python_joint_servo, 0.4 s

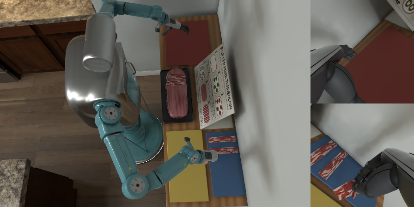R joints 63 77 -84 107 46 -44 54, 461 -406 1015, 0 0 -100, 100 -7 0, 0, tips 18 39 124, 21 54 124, 5 50 122. L joints -10 61 -2 112 46 -52 20, 405 411 983, 0 0 -100, -100 7 0, 96, tips 15 33 110, 21 -125 110, 4 -127 111. Torso joints 452. Base. Camera 288 -636 2367, -4 39 -92, 99 -11 -9
right.servo_j([1.103, 1.343, -1.465, 1.870, 0.797, -0.764, 0.940])
right.gripper.move(0.000)
right.move_thumb(0.018, 0.039, 0.124)
right.move_index(0.021, 0.054, 0.124)
right.move_middle(0.005, 0.050, 0.122)
left.servo_j([-0.167, 1.069, -0.029, 1.952, 0.810, -0.915, 0.346])
left.gripper.move(0.096)
left.move_thumb(0.015, 0.033, 0.110)
left.move_index(0.021, -0.125, 0.110)
left.move_middle(0.004, -0.127, 0.111)
torso.move(0.452)
base.move(0.000, 0.000, 0.000)

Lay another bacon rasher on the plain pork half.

right.servo_j([1.094, 1.287, -1.439, 1.984, 0.703, -0.902, 1.077])
right.move_thumb(0.018, 0.045, 0.123)
right.move_index(0.020, 0.047, 0.121)
left.move_index(0.022, -0.125, 0.111)
left.move_middle(0.004, -0.126, 0.111)
